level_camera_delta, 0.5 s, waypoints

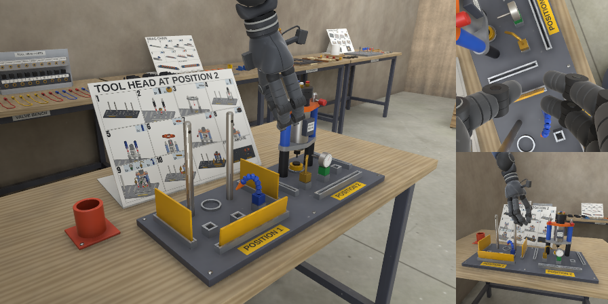R 114 194 713, 28 94 21, 32 11 -94, 21, tips 0 -23 177, 15 21 178, -15 21 178. Base. Camera 1213, 0 36 93, 100 0 0

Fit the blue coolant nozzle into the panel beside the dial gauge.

R456572459460499543501t500500500i500500500m500501501 B500500500
